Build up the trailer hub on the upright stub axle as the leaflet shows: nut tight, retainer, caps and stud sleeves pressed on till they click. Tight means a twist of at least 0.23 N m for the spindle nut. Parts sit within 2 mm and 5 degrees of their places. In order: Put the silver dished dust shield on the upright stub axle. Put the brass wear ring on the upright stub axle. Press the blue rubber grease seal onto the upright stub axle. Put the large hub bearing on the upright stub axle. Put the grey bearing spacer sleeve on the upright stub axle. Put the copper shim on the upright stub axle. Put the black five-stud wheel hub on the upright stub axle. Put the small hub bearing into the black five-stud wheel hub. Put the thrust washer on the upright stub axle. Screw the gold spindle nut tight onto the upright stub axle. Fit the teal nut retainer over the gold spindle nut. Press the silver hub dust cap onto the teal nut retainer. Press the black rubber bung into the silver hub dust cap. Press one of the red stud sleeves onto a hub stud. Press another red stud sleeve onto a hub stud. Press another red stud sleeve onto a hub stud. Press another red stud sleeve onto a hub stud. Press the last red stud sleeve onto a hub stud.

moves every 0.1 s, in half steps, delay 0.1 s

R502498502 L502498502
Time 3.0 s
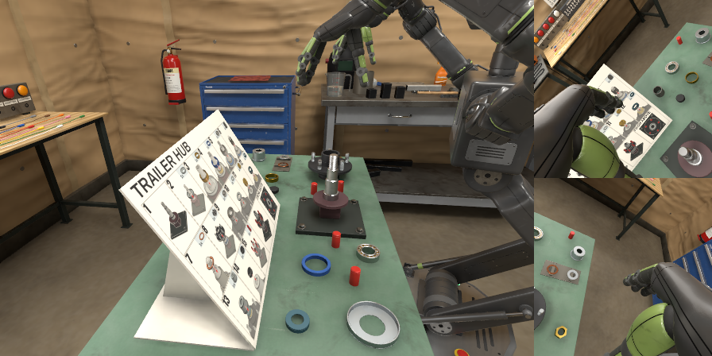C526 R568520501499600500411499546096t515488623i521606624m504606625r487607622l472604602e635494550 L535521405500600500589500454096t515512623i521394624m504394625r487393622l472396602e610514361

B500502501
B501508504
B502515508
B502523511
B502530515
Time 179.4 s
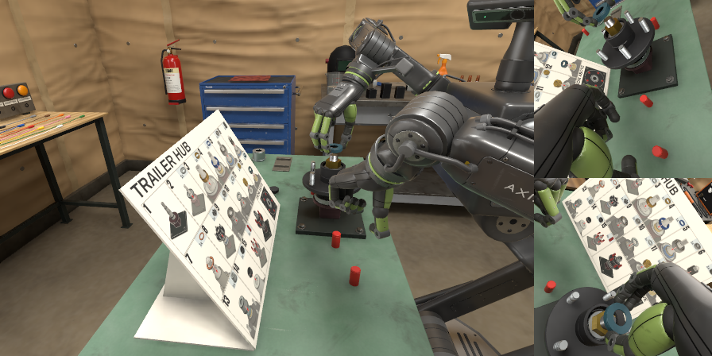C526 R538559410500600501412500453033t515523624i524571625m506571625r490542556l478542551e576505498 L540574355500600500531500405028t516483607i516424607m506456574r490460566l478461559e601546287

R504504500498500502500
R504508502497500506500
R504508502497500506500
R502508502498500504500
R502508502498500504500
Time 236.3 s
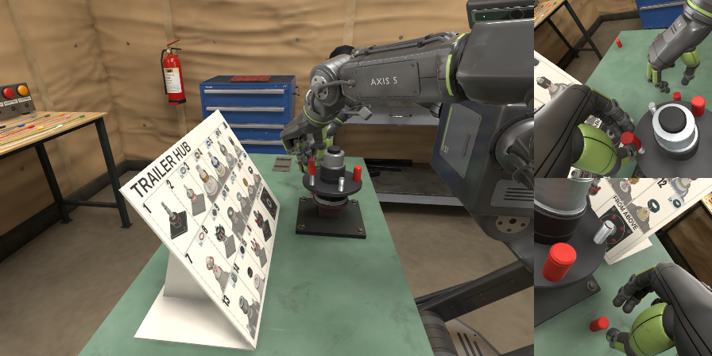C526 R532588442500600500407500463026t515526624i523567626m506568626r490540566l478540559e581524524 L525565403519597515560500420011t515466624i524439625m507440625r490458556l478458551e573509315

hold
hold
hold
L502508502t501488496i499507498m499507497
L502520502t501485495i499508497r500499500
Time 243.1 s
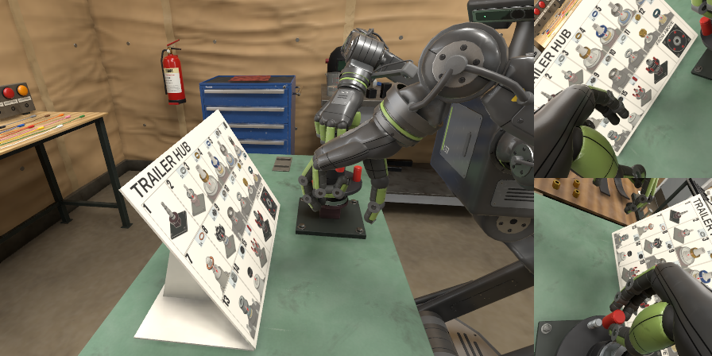C526 R539560396500600500438500421009t515533624i524558626m506556625r490543556l478542551e570511492 L528556341500600500583500445060t515491624i524416625m506416625r490459566l478461560e602540287

hold
R502500502498500498500t503512497i498491497m500497499
R504504500496500496500
R506506499496500496500
R506508501496500496500
R504508502496500496500 L502496502
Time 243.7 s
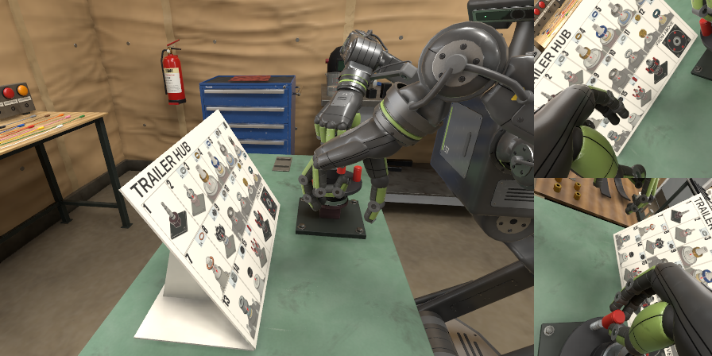C526 R540561396502600498438500421009t515533624i525558626m507556625r490543556l478542551e569513493 L528556341500600500583500445060t515491624i524416625m506416625r490459566l478461560e602540287

R504508502496500496500
R502508502
R502508502498500498500
R502508502
R502508502
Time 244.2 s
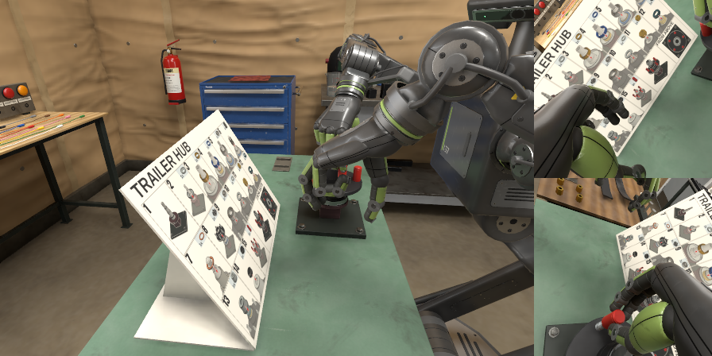C526 R540564396505600495438499421009t515533624i525558626m507556625r490543556l478542551e568515494 L528556341500600500583500445060t515491624i524416625m506416625r490459566l478461560e602540287

R502506502
hold
hold
hold
R502510502t503517494i497488495m499495498
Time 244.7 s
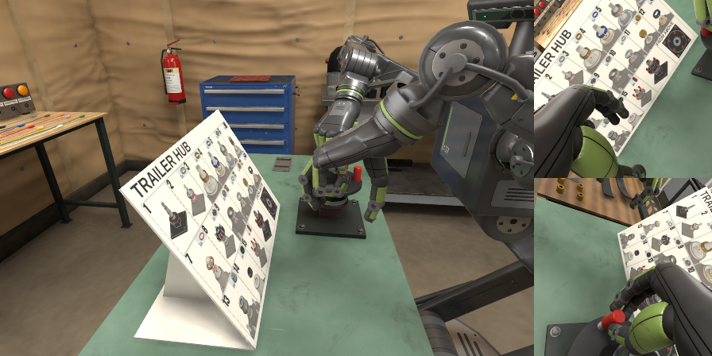C526 R540566396505600495438499421009t515533624i525558626m507556625r490543556l478542551e568515494 L528556341500600500583500445060t515491624i524416625m506416625r490459566l478461560e602540287

R502522502t503520493i497486495m499494498
R502524502t504521493i496485495m499493498
R502522502i496485494
R502518502m500494497
R502512502
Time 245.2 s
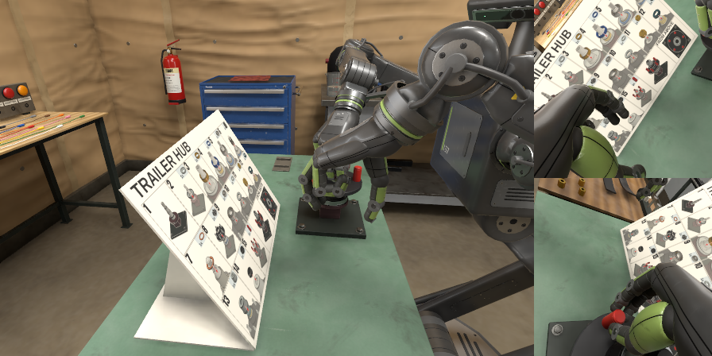C526 R540571395505600495438499421008t515533624i523558626m506554625r490543556l478542551e567518494 L528556341500600500583500445060t515491624i524416625m506416625r490459566l478461560e602540287

R502514502
R502518502
hold
Rt503521493m500496499
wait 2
R502512504t501511497i499492497m500498499
R502510504t501500500i500499500m500500499
